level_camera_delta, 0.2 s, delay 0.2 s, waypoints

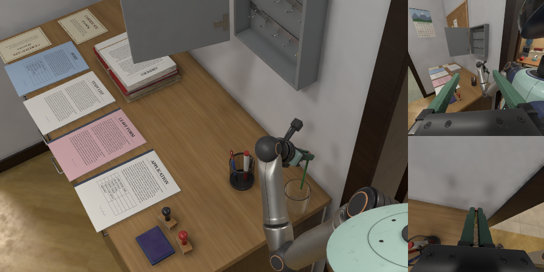R 232 1189 945, 56 70 44, 63 -1 -78, 7. L 25 859 335, 10 7 99, 99 -5 -9, 80. Camera 2206, -4 75 66, 100 6 0

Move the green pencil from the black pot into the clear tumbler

R501540502500500500497 L500500500
